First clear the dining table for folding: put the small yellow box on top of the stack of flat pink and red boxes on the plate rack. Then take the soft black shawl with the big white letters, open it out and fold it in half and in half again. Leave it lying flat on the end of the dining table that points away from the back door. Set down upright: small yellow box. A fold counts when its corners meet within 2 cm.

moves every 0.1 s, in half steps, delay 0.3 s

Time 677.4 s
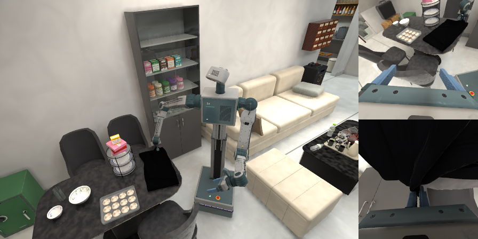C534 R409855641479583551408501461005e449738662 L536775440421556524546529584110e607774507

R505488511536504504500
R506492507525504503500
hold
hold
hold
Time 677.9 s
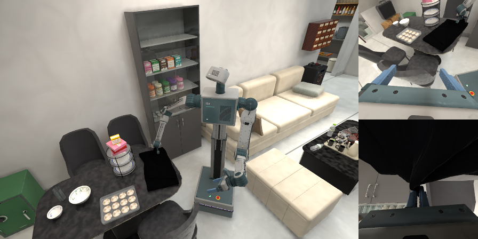C534 R409851643476564572407506463005e456752658 L536775440421556524546529584110e607774507

R500508500496500499500
R497516497493500497500
R497524495491500496500
R496524493489500496525
R497516497
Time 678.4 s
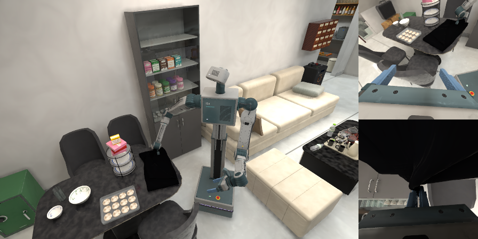C534 R409851644476560576407508465005e457755657 L536775440421556524546529584110e607774507

hold
hold
hold
hold
hold
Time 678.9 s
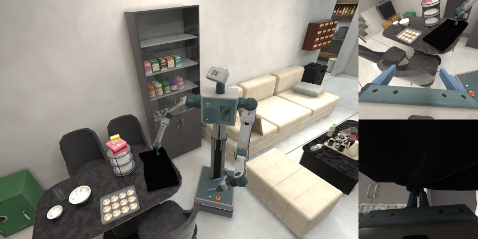C534 R408856642477565572407508464005e458756656 L536775440421556524546529584110e607774507

hold
R502494502500500500508
R500482502
R501470504500500500507
R499458506
R501456506498500500513
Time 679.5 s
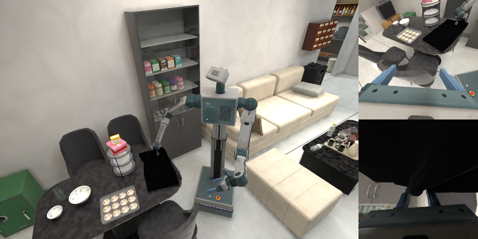C534 R408856642478565572407508464038e458756656 L536775440421556524546529584110e607774507

R502458500487500499500
R506464490474498495512
R509468486466498493500
R513470483466498493500
R512478487474500495500
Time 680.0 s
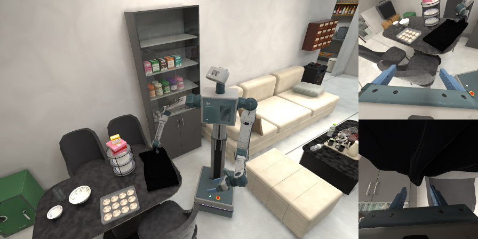C534 R408849643477567571407507464058e452747659 L536775440421556524546529584110e607774507

R508488492
hold
hold
hold
R522486469497498503500
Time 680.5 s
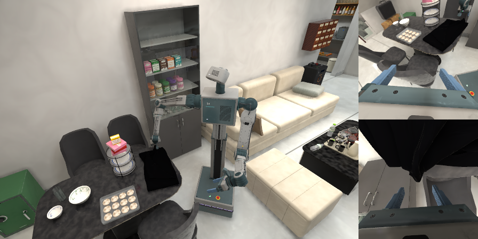C534 R409844640479581555408503461070e440726660 L536775440421556524546529584110e607774507

R541476434495496503500
R557466406491492506500
R561464403490492508500
R565462404488490509500
R566464408488490509500
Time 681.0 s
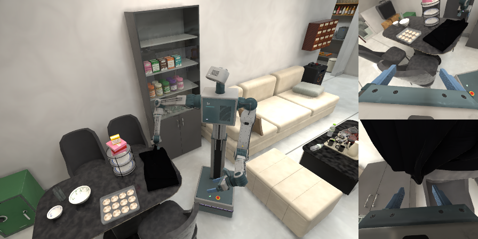C534 R413842633478582553408501460070e440726659 L536775440421556524546529584110e607774507

R568468407486488509500
R570472407482488510500
R569476405480486511500
R568482401478486513500
R566488399479486515500
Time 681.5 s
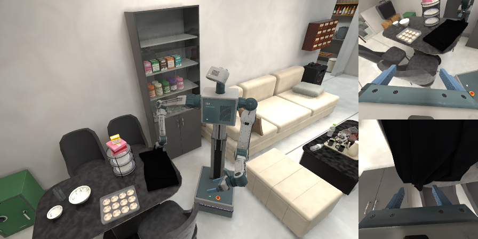C534 R426835614469584544411492454070e442731660 L536775440421556524546529584110e607774507

R566494398477488515500
R563498396477490515500
R563504394477494515500
R561510394475496516500
R559514395475496516500
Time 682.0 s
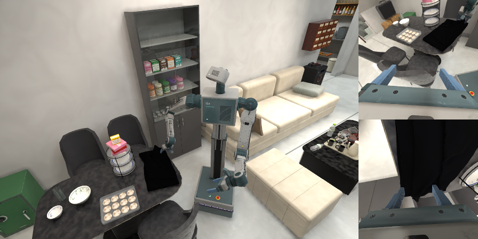C534 R442832590457587525419474448070e461753662 L536775440421556524546529584110e607774507

R556520393473496516500
R554524392469496517500
R553530394465494518500
R553534396463492516500
R557536397462488514500
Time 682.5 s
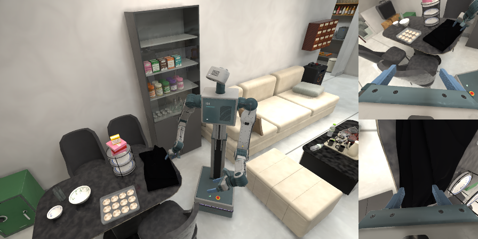C534 R453834569447585509424458451070e494779653 L536775440421556524546529584110e607774507

R562536398462486512500
R569534403461484511500
R570530411465482508500
R552520439475486506500
R528510471
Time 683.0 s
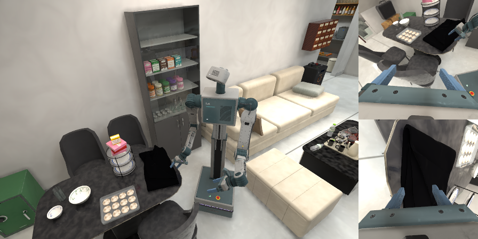C534 R467843544438576482433436462070e524788641 L536775440421556524546529584110e607774508

hold
hold
hold
hold
hold
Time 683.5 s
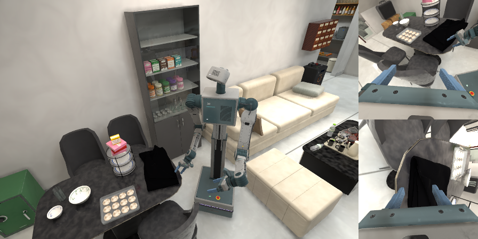C534 R475846533437571467438429466070e537789636 L536775440421556524546529584110e607774508

R498498502
hold
hold
hold
hold
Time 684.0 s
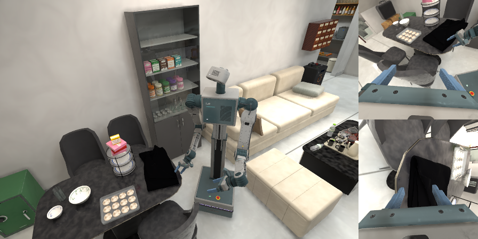C534 R475846534437571467438429466070e537789636 L536775440421556524546529584110e607774508

R500498500
hold
R489494506501502496483
R472490521504506489500
R454484533508506480500
R445482539510506473500
R449482538514502468500
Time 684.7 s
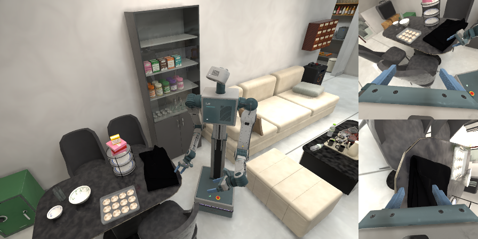C534 R474846534437571467438429466070e535789636 L536775440421556524546529584110e607774508

R461486535517498466500
R470494531519494465500
R478502529521494465500
R477512528521494467500
R475518528521494467500
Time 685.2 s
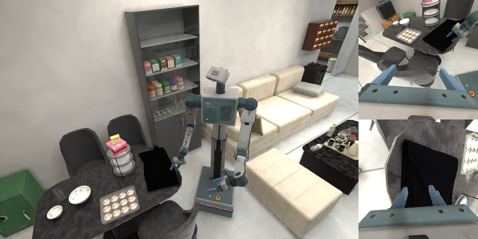C534 R464843541452584475424446463053e512788642 L536775440421556524546529584110e607774508

R472524529519494465500
R466524530519496465500
R460522531519500465500
R452518531519504465500
R459510526514506470500
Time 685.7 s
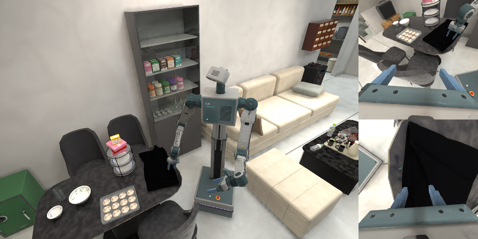C534 R459846546473595486416470454053e487783642 L536775440421556524546529584110e607774508

R475504516508504482500
hold
hold
R502496502
hold
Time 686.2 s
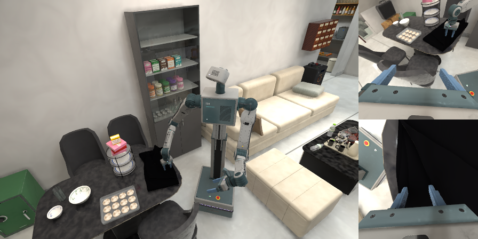C534 R449851552499600500412499453053e469776639 L536775440421556524546529584110e607774508

hold
R505510503
R509522504
R511530506
R509530502
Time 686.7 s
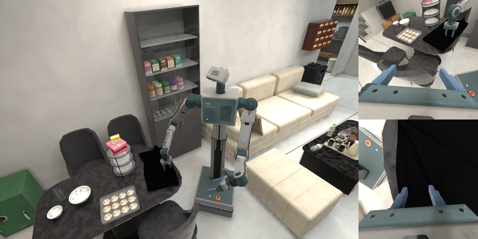C534 R449851553500600500412500453053e469776639 L536775440421556524546529584110e607775508

R502524502
R502516502
R500508502
R500502502500500500495
R498500500
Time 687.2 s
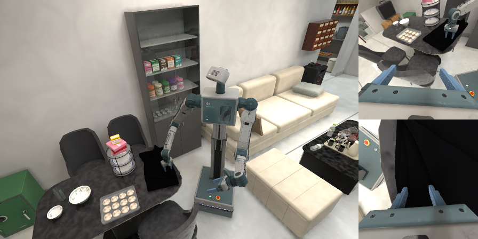C534 R450857553500600500412500453053e473778638 L536775440421556524546529584110e607774508

R498498498500500500490
R495498497
R493498497500500500490
R493498497500500500490
R493498497500500500490
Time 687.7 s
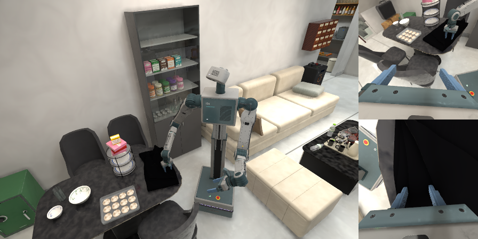C534 R450858553500600500412500453053e473779637 L536775440421556524546529584110e607774508

R495498497
R495498497
hold
hold
hold
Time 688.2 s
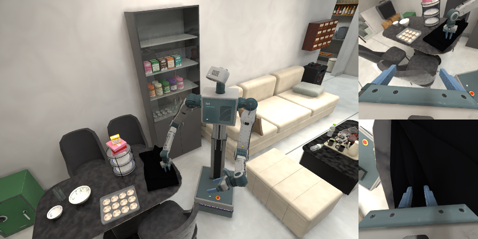C534 R448858552500600500412500453029e472779636 L536775440421556524546529584110e607774508

hold
R498498500500500500494
R496498499500500500490
R493500497
R493500497500500500490
R495500497500500500492
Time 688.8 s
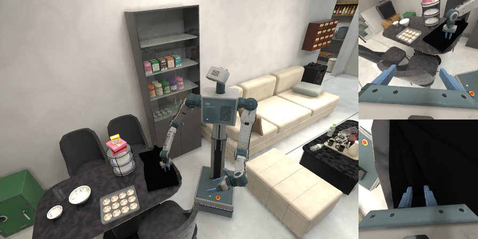C534 R447858552500600500412500453029e472779636 L536775440421556524546529584110e607774508

R495498497500500500491
R495498497500500500494
R493498497500500500495
hold
R498500498
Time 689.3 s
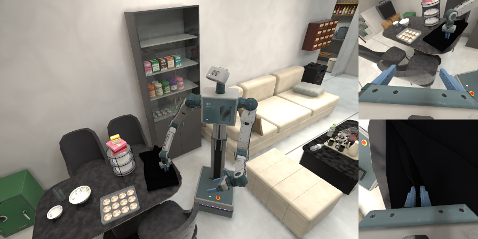C534 R446858551500600500412500453011e471779635 L536775440421556524546529584110e607774508

hold
R502498500498500500490
R509490502
R515480503
R524472505500500500500
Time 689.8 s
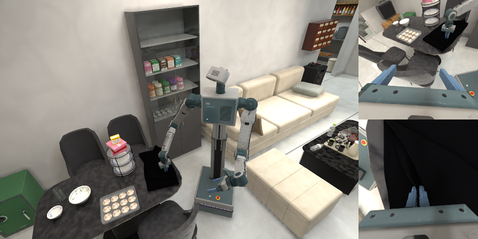C534 R445858550500600500412500453006e470779634 L536775440421556524546529584110e607774508

R526470505
R522478505
hold
hold
hold
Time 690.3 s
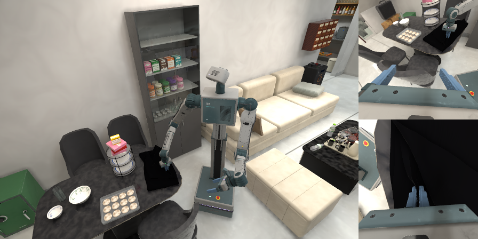C534 R447854551500600500412500453005e470778636 L536775440421556524546529584110e607775508

hold
hold
hold
R504496501
hold
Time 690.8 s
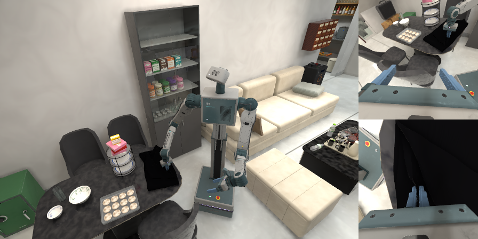C534 R449853551500600500412500453005e470777637 L536775440421556524546529584110e607774508

R504496499
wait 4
R507500496
R514502489
R517504484
R518504482
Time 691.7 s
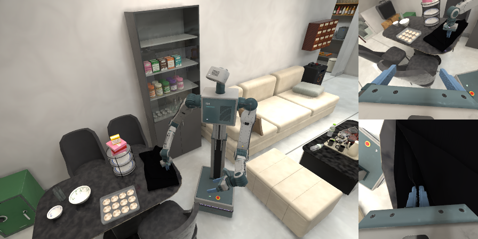C534 R449853551500600500412500453005e471778637 L536775440421556524546529584110e607775508

R520504481
R520504481
R518502480
R516500480
R512500487
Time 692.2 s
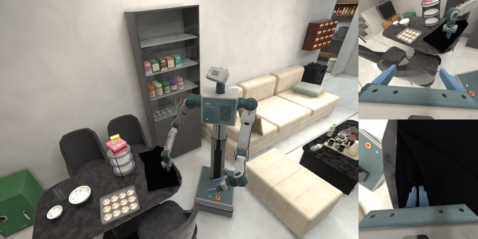C534 R452854548500600500412500453005e474781634 L536775440421556524546529584110e607775508

hold
R504498499
hold
hold
R502502500
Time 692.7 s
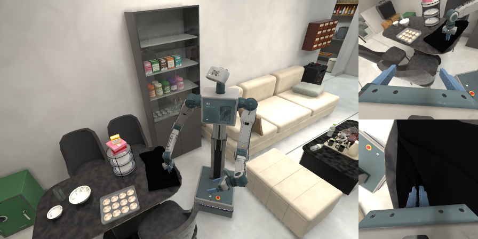C534 R455855544500600500412500453005e478784630 L536775440421556524546529584110e607774508

R502508500
R502510500
R502508502500500500510
R505504503
R510502506500500500520
R512500508
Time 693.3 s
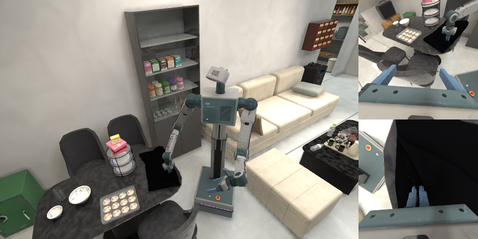C534 R455856544500600500412500453005e479784630 L536775440421556524546529584110e607774508

R514498507500500500510
R514498507
R514498509500500500510
R514498509
R514498509500500500510
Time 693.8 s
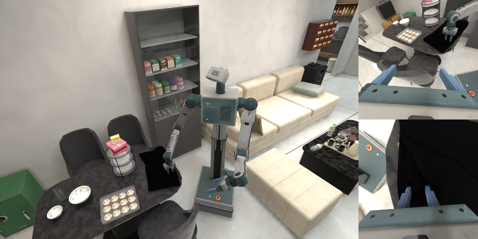C534 R456857545500600500412500453035e480784631 L536775440421556524546529584110e607775508

R516498507
R514496507
R511490506
R507480505500500500505
R504460501
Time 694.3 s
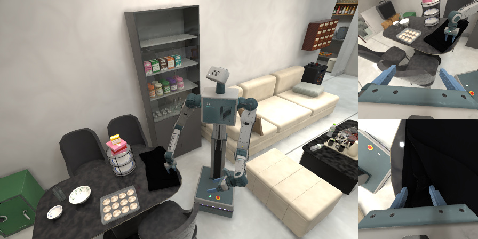C534 R459857546500600500412500453055e482785632 L536775440421556524546529584110e607774508

R502442500500500500520
R503430497
R507432494
R507452494
R505474497
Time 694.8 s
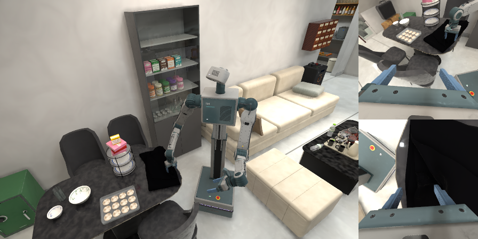C534 R460850547500600500412500453080e480783634 L536775440421556524546529584110e607774508

hold
hold
hold
R494490499498516502510
R485484497499532504500
R478478495497542507500
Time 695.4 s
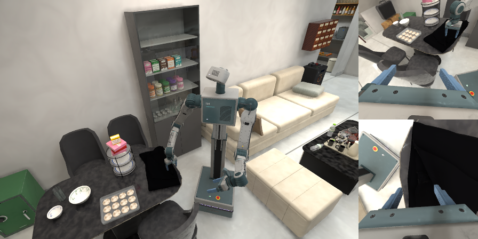C534 R461842546500600500412500453080e477781635 L536775440421556524546529584110e607774508

R478478495497546507500
R478478495495546507500
R479478496495546507500
R478478495495546505500
R478480495495546505500
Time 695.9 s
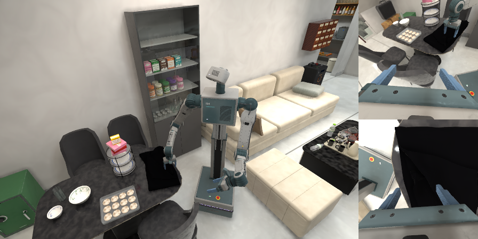C534 R457839545497600499403496477090e474780635 L536775440421556524546529584110e607774508

R478480495495546505500
R476480495495546505500
R476480493495546505500
R476480493495546505500
R474482493495546505500
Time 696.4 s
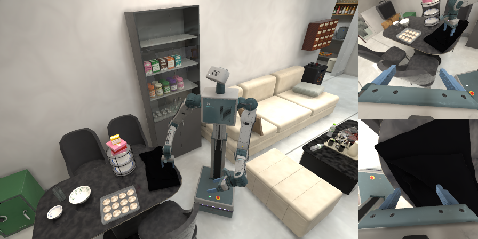C534 R452836544492600497401492508090e470778635 L536775440421556524546529584110e607775508

R472482494493546506500
R472484494493546504500
R472484494493546504500
R470484494495546503500
R468486493495546505500
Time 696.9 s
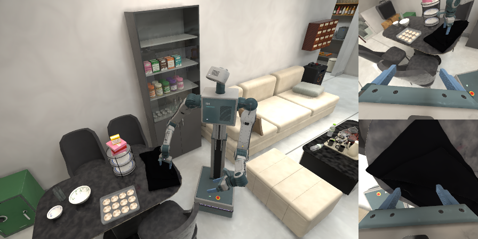C534 R446832542488599497410490542090e465776633 L536775440421556524546529584110e607775508

R466486493495546505500
R466486493493546506500
R466486493493546504500
R464486494493546504500
R464486494493544504500
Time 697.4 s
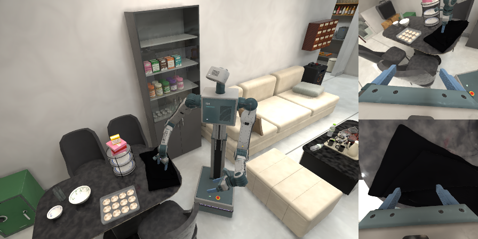C534 R439830540484599498431490571090e461774631 L536775440421556524546529584110e607775508

R464486494493544506500
R462486494493546506500
R462486494493546506500
R462484494493546504500
R462486494493546504500
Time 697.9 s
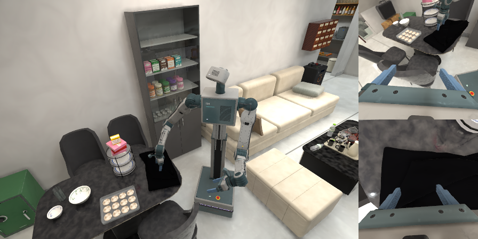C534 R430827538480598499463493593090e457771629 L536775440421556524546529584110e607775508

R460484494493546504500
R462484496493542506500
R475488497495530505500
R489492498497514503500
hold
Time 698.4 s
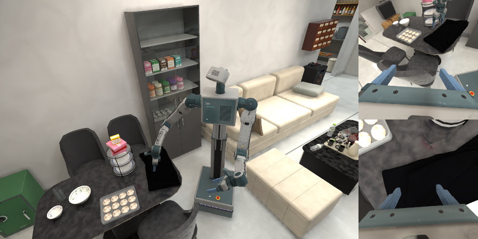C534 R421825536477597501497498600090e453769625 L536775440421556524546529584110e607775508

hold
hold
R501498531505486503520
R499498560510472506500
R500498582514462507500
R502498584514458507500
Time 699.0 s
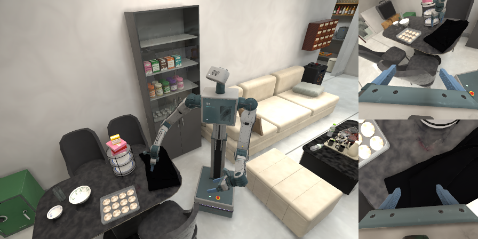C534 R418824536476597502507500600090e451769624 L536775440421556524546529584110e607775508

R504498581515458505500
R505498579517458504500
R505500577517460504500
R505502577519460504500
R503504579519460504500
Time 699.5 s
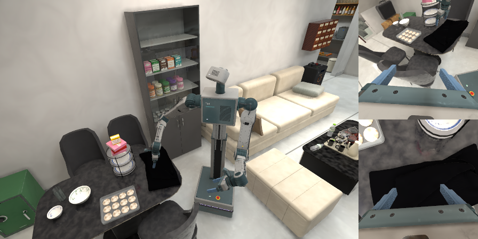C534 R418824551471596503481491598110e446757638 L536775440421556524546529584110e607775508

R502504582521462504500
R496506583521462504500
R492508584523462503500
R488510585524462505500
R484510585526462505500
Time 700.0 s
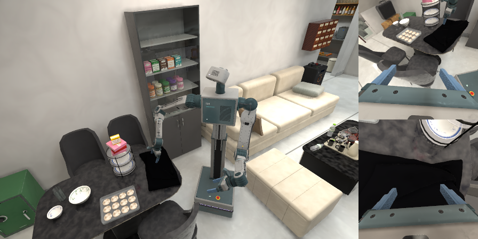C534 R418825568466594507453477585110e439739648 L536775440421556524546529584110e607774508

R482510584526464505500
R477510583525464503500
R477510581523464503500
R474510579523462501500
R471512574523462501500
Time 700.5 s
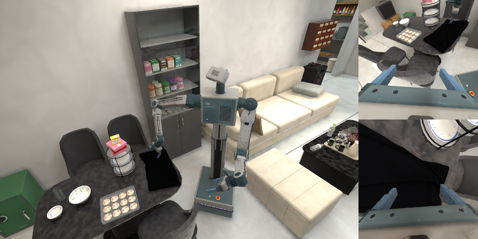C534 R415828584460591512434463566110e433722650 L536775440421556524546529584110e607774508

R468514570524462499500
R466516569522462499500
R462516568522462499500
R455520567522462499500
R451524564522462499500
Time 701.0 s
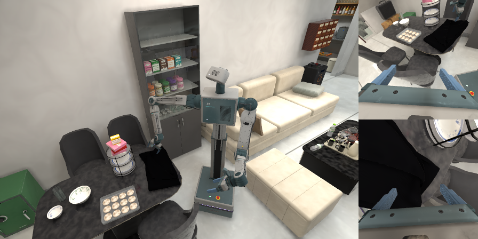C534 R408832602455588516419452534110e428710647 L536775440421556524546529584110e607775508

R449530566522462499500
R453530564520464500500
R469522546514476499500
R487510523508488500500
hold
